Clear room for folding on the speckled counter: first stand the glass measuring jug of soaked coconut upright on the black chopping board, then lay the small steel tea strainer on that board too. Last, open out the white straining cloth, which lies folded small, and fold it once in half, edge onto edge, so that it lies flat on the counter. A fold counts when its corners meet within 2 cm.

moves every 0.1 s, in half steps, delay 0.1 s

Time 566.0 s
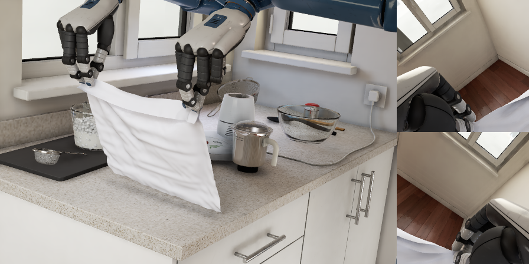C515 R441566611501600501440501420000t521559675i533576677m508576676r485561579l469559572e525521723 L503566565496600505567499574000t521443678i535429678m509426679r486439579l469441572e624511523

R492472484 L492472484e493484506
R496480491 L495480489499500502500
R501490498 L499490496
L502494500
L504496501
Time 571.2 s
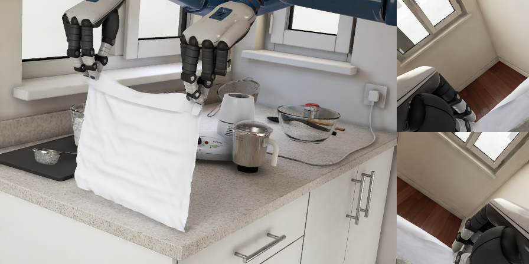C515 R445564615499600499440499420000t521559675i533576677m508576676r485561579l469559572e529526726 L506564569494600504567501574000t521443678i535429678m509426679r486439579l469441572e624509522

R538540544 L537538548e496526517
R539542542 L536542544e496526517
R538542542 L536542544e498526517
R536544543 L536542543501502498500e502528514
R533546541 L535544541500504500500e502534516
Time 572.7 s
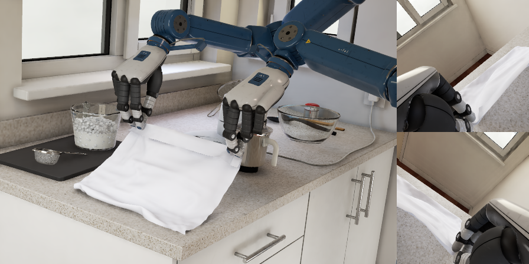C515 R470601649500600500440500420000t521559675i533576677m508576676r485561579l469559572e571551744 L532601603495600506570500571000t521443678i535429678m509426679r486439579l469441572e635550539

R518522522 L518524522500500502500e516534529
R514514513 L512514515
R508506506 L506506507
hold
hold
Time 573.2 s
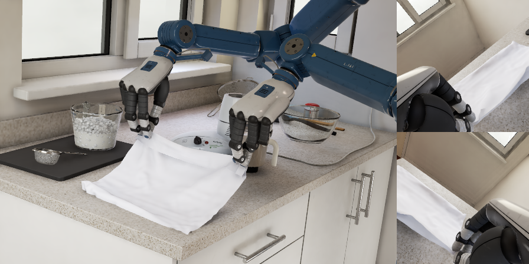C515 R474607654500600500440500420000t521559675i533576677m508576676r485561579l469559572e578553745 L535607608494600506570500571000t521443678i535429678m509426679r486439579l469441572e639558544

hold
hold
hold
hold
hold
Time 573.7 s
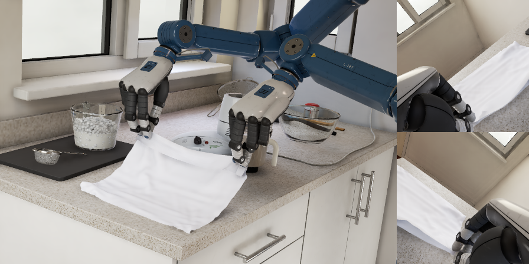C515 R474607654500600500440500420000t521559675i533576677m508576676r485561579l469559572e578553745 L535607608494600506570500571000t521443678i535429678m509426679r486439579l469441572e639558544

hold
hold
hold
hold
hold
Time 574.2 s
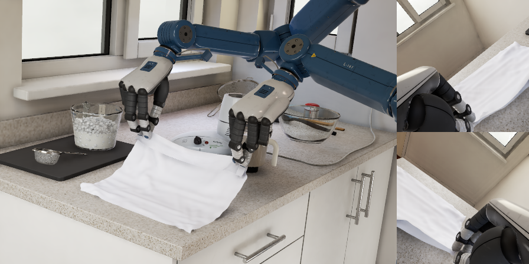C515 R474607654500600500440500420000t521559675i533576677m508576676r485561579l469559572e577553745 L535607608494600506570500571000t521443678i535429678m509426679r486439579l469441572e639558544

hold
hold
hold
hold
hold
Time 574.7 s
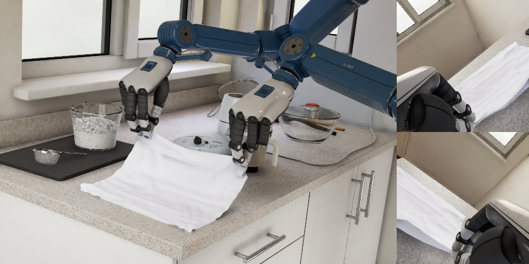C515 R474607654500600500440500420000t521559675i533576677m508576676r485561579l469559572e577553745 L535607608494600506570500571000t521443678i535429678m509426679r486439579l469441572e639558544

hold
hold
hold
hold
hold
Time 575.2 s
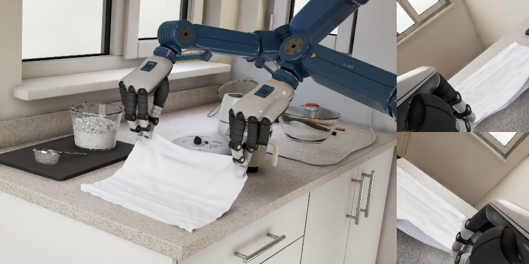C515 R474607654500600500440500420000t521559675i533576677m508576676r485561579l469559572e577553745 L535607608494600506570500571000t521443678i535429678m509426679r486439579l469441572e639558544

hold
hold
hold
hold
hold
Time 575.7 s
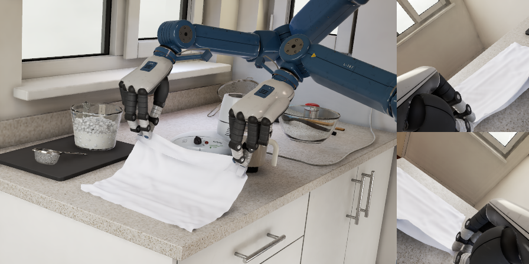C515 R474607654500600500440500420000t521559675i533576677m508576676r485561579l469559572e577553745 L535607608494600506570500571000t521443678i535429678m509426679r486439579l469441572e639558544

hold
hold
hold
hold
hold
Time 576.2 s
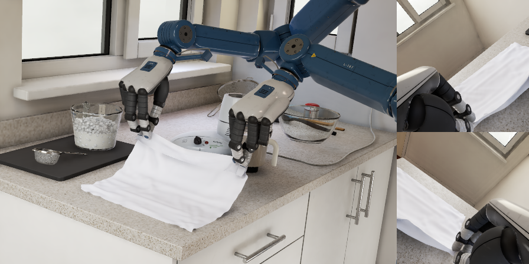C515 R474607654500600500440500420000t521559675i533576677m508576676r485561579l469559572e577553745 L535607608494600506570500571000t521443678i535429678m509426679r486439579l469441572e639558544

hold
hold
hold
hold
hold
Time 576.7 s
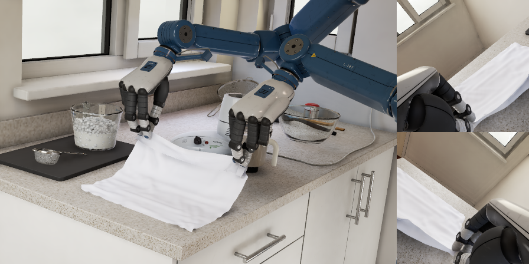C515 R474607654500600500440500420000t521559675i533576677m508576676r485561579l469559572e577553745 L535607608494600506570500571000t521443678i535429678m509426679r486439579l469441572e639558544

hold
hold
hold
hold
hold
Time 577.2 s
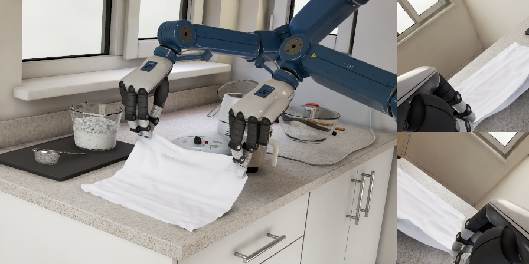C515 R474607654500600500440500420000t521559675i533576677m508576676r485561579l469559572e577553745 L535607608494600506570500571000t521443678i535429678m509426679r486439579l469441572e639558544

hold
hold
hold
hold
hold
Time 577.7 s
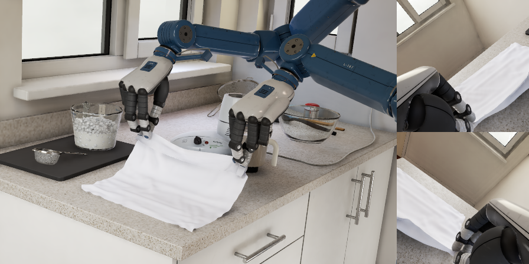C515 R474607654500600500440500420000t521559675i533576677m508576676r485561579l469559572e577553745 L535607608494600506570500571000t521443678i535429678m509426679r486439579l469441572e639558544

hold
hold
hold
hold
hold
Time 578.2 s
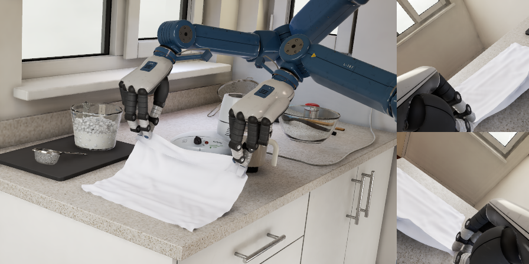C515 R474607654500600500440500420000t521559675i533576677m508576676r485561579l469559572e577553745 L535607608494600506570500571000t521443678i535429678m509426679r486439579l469441572e639558544

hold
hold
hold
hold
hold
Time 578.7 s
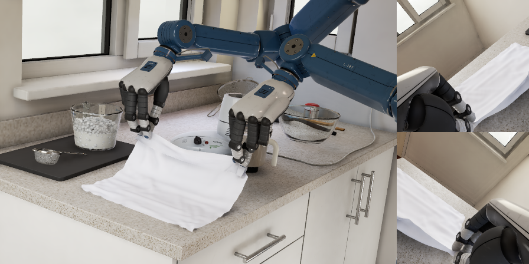C515 R474607654500600500440500420000t521559675i533576677m508576676r485561579l469559572e577553745 L535607608494600506570500571000t521443678i535429678m509426679r486439579l469441572e639558544

hold
hold
hold
hold
hold
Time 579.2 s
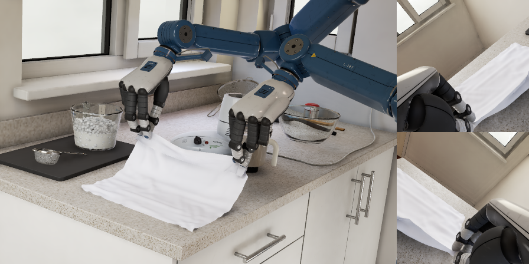C515 R474607654500600500440500420000t521559675i533576677m508576676r485561579l469559572e577553745 L535607608494600506570500571000t521443678i535429678m509426679r486439579l469441572e639558544

hold
hold
hold
hold
hold
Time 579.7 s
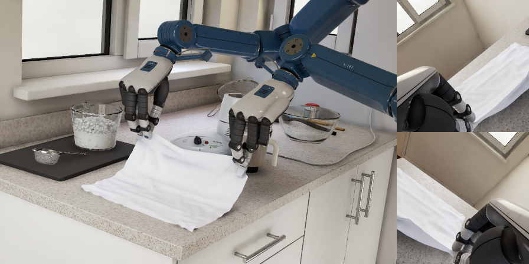C515 R474607654500600500440500420000t521559675i533576677m508576676r485561579l469559572e577553745 L535607608494600506570500571000t521443678i535429678m509426679r486439579l469441572e639558544

hold
hold
hold
hold
hold
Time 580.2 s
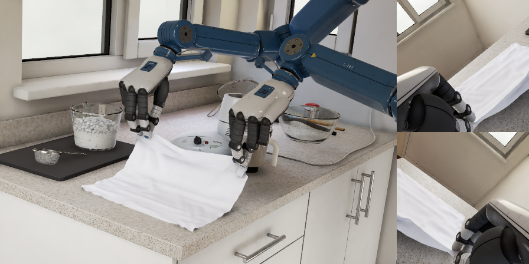C515 R474607654500600500440500420000t521559675i533576677m508576676r485561579l469559572e577553745 L535607608494600506570500571000t521443678i535429678m509426679r486439579l469441572e639558544

hold
hold
hold
hold
hold
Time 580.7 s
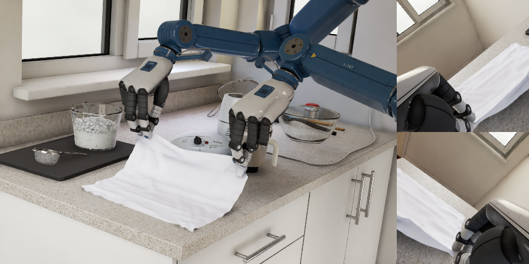C515 R474607654500600500440500420000t521559675i533576677m508576676r485561579l469559572e577553745 L535607608494600506570500571000t521443678i535429678m509426679r486439579l469441572e639558544

hold
hold
hold
hold
hold
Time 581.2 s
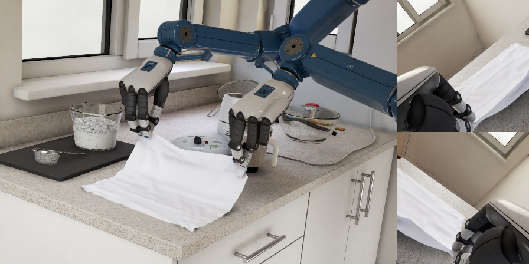C515 R474607654500600500440500420000t521559675i533576677m508576676r485561579l469559572e577553745 L535607608494600506570500571000t521443678i535429678m509426679r486439579l469441572e639558544

hold
hold
hold
hold
hold
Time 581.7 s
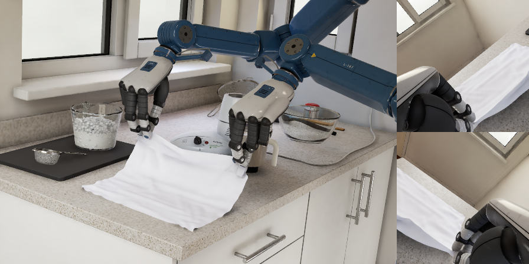C515 R474607654500600500440500420000t521559675i533576677m508576676r485561579l469559572e577553745 L535607608494600506570500571000t521443678i535429678m509426679r486439579l469441572e639558544

hold
hold
hold
hold
hold
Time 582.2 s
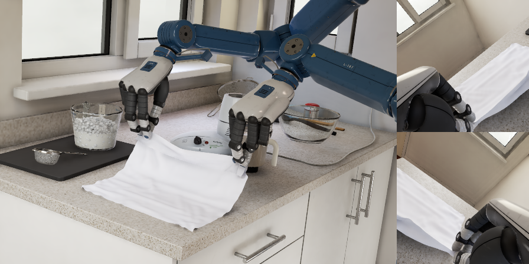C515 R474607654500600500440500420000t521559675i533576677m508576676r485561579l469559572e577553745 L535607608494600506570500571000t521443678i535429678m509426679r486439579l469441572e639558544

hold
hold
hold
hold
hold
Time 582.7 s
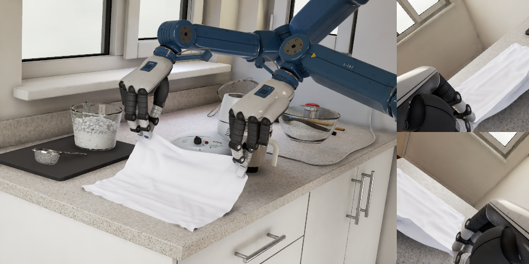C515 R474607654500600500440500420000t521559675i533576677m508576676r485561579l469559572e577553745 L535607608494600506570500571000t521443678i535429678m509426679r486439579l469441572e639558544

hold
hold
hold
hold
hold
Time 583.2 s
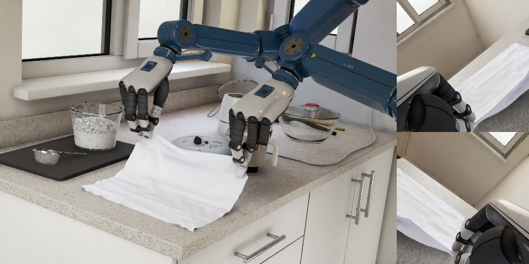C515 R474607654500600500440500420000t521559675i533576677m508576676r485561579l469559572e577553745 L535607608494600506570500571000t521443678i535429678m509426679r486439579l469441572e639558544

hold
hold
hold
hold
hold
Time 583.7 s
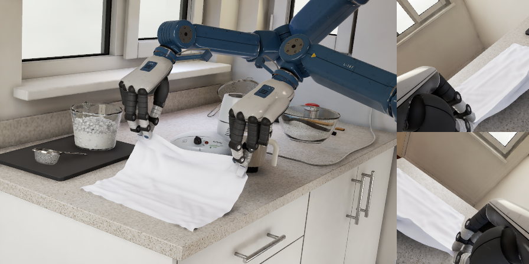C515 R474607654500600500440500420000t521559675i533576677m508576676r485561579l469559572e577553745 L535607608494600506570500571000t521443678i535429678m509426679r486439579l469441572e639558544

hold
hold
hold
hold
hold
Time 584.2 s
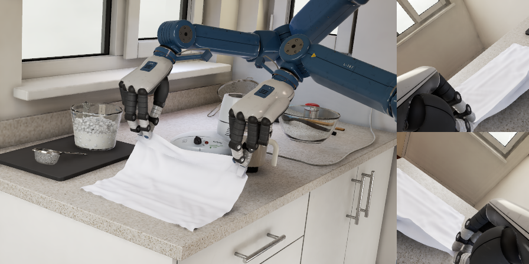C515 R474607654500600500440500420000t521559675i533576677m508576676r485561579l469559572e577553745 L535607608494600506570500571000t521443678i535429678m509426679r486439579l469441572e639558544

hold
hold
hold
hold
hold
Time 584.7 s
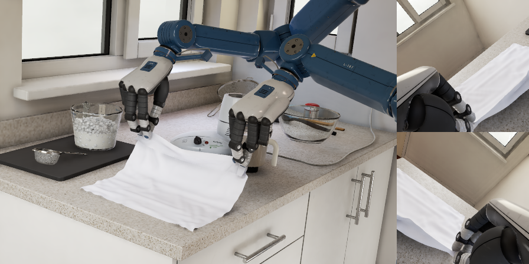C515 R474607654500600500440500420000t521559675i533576677m508576676r485561579l469559572e577553745 L535607608494600506570500571000t521443678i535429678m509426679r486439579l469441572e639558544

hold
hold
hold
hold
hold
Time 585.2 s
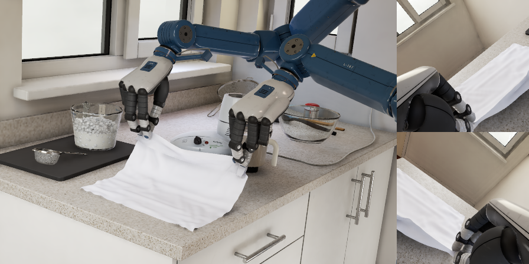C515 R474607654500600500440500420000t521559675i533576677m508576676r485561579l469559572e577553745 L535607608494600506570500571000t521443678i535429678m509426679r486439579l469441572e639558544

hold
hold
hold
hold
hold
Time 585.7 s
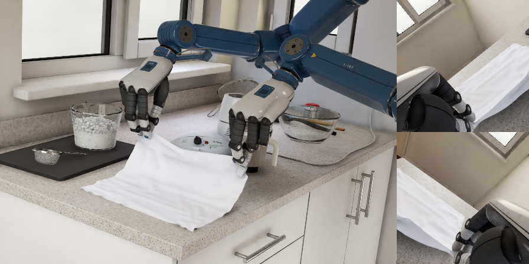C515 R474607654500600500440500420000t521559675i533576677m508576676r485561579l469559572e577553745 L535607608494600506570500571000t521443678i535429678m509426679r486439579l469441572e639558544

hold
hold
hold
hold
hold
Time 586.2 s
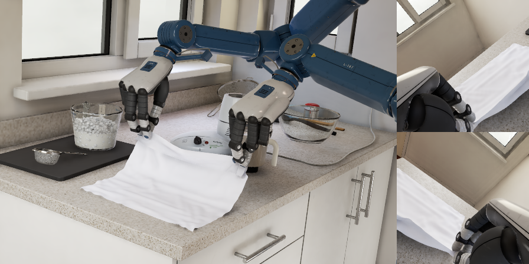C515 R474607654500600500440500420000t521559675i533576677m508576676r485561579l469559572e577553745 L535607608494600506570500571000t521443678i535429678m509426679r486439579l469441572e639558544

hold
hold
hold
hold
hold
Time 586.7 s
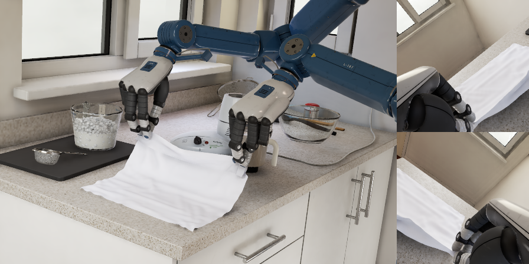C515 R474607654500600500440500420000t521559675i533576677m508576676r485561579l469559572e577553745 L535607608494600506570500571000t521443678i535429678m509426679r486439579l469441572e639558544

hold
R507498504 L508498506502502500500e504508509
R511498510 L513498509502502501500e512518514
R514498513 L516498513e515524517
R514498515 L514498513501502504500e513522517
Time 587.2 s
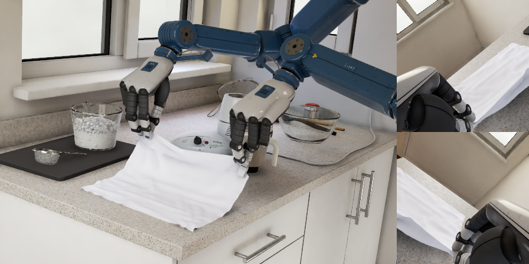C515 R475607655500600500440500420000t521559675i533576677m508576676r485561579l469559572e579552746 L536607609494600507571499570000t521443678i535429678m509426679r486439579l469441572e641560545

R514500515 L514500513e509516512
R512500514 L511500512500502502500
R511500512 L512502514502504501500
R511500512 L511500512
hold
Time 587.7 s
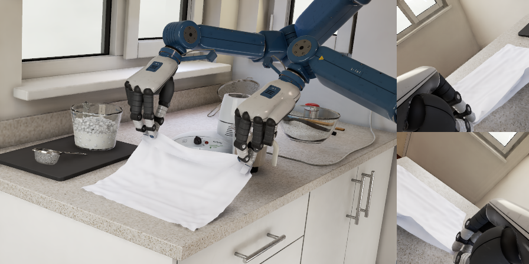C515 R478607658500600500440500420000t521559675i533576677m508576676r485561579l469559572e583552748 L539608613492599508573500569000t521443678i535429678m509426679r486439579l469441572e644564546

hold
hold
hold
hold
hold
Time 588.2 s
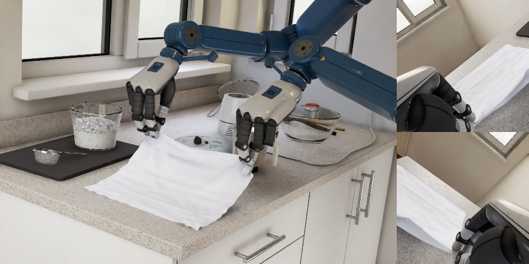C515 R478608659500600500440500420000t521559675i533576677m508576676r485561579l469559572e583552748 L539608613492599509573500568000t521443678i535429678m509426679r486439579l469441572e644564547

hold
R502496501
hold
hold
hold
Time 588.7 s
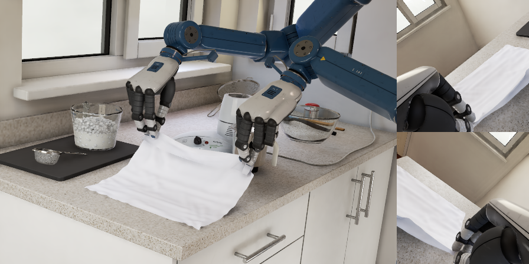C515 R478608659500600500440500420000t521559675i533576677m508576676r485561579l469559572e583552748 L539608613492599509573500568000t521443678i535429678m509426679r486439579l469441572e644564547

hold
hold
hold
hold
hold
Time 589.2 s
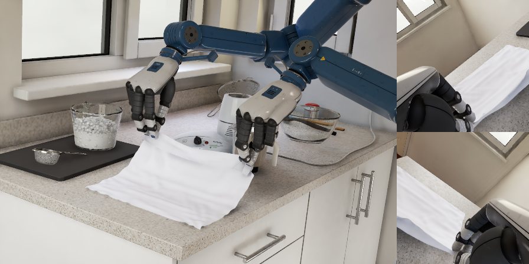C515 R478608659500600500440500420000t521559675i533576677m508576676r485561579l469559572e583552748 L539608613492599509573500568000t521443678i535429678m509426679r486439579l469441572e644564547

hold
hold
hold
hold
hold
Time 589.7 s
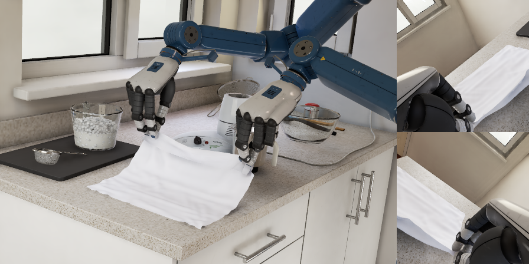C515 R478608659500600500440500420000t521559675i533576677m508576676r485561579l469559572e583552748 L539608613492599509573500568000t521443678i535429678m509426679r486439579l469441572e644564547

hold
hold
hold
hold
hold
